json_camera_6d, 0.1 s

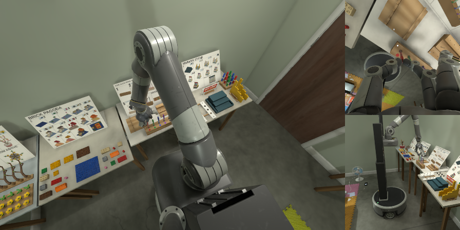R -191 46 975, -2 44 90, 47 -79 40, 1, tips 0 -13 176, 30 103 174, 0 11 178, -30 94 177. Base. Head -20 58. Camera 1797, 0 -53 -85
{"arm": {"position": [-0.191, 0.046, 0.975], "rotation": [-0.882, -0.431, 0.194, 0.472, -0.788, 0.396], "gripper": 0.001, "thumb": [0.000, -0.013, 0.176], "index": [0.030, 0.103, 0.174], "middle": [0.000, 0.011, 0.178], "ring": [-0.030, 0.094, 0.177]}, "base": [0.000, 0.000, 0.000], "head": [-0.347, 1.013]}

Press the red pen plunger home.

{"arm": {"position": [-0.191, 0.046, 0.975], "rotation": [-0.882, -0.431, 0.194, 0.472, -0.788, 0.396], "gripper": 0.002, "thumb": [0.000, -0.015, 0.176], "index": [0.030, 0.101, 0.174], "middle": [0.000, 0.012, 0.178], "ring": [-0.030, 0.094, 0.177]}, "base": [0.000, 0.000, 0.000], "head": [-0.347, 1.013]}
